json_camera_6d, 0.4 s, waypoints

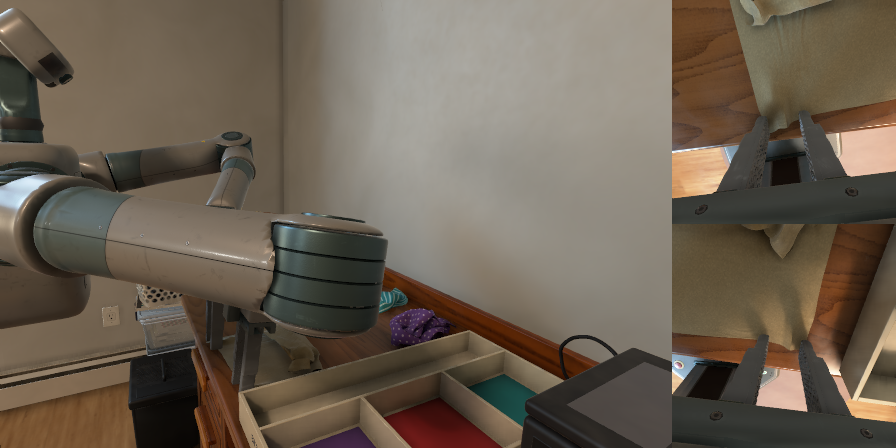R -167 284 690, -14 98 11, 49 16 -86, 36. L -268 253 851, -8 99 14, 49 16 -86, 36. Base. Camera 423, 2 -98 -18
{"right": {"position": [-0.167, 0.284, 0.690], "rotation": [0.862, 0.064, 0.502, 0.488, 0.161, -0.858], "gripper": 0.036}, "left": {"position": [-0.268, 0.253, 0.851], "rotation": [0.868, -0.001, 0.496, 0.490, 0.160, -0.857], "gripper": 0.036}, "base": [0.000, 0.000, 0.000]}

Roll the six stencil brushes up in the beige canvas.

{"right": {"position": [-0.166, 0.288, 0.690], "rotation": [0.862, 0.064, 0.503, 0.488, 0.161, -0.858], "gripper": 0.036}, "left": {"position": [-0.268, 0.256, 0.851], "rotation": [0.868, -0.002, 0.496, 0.490, 0.160, -0.857], "gripper": 0.036}, "base": [0.000, 0.000, 0.000]}
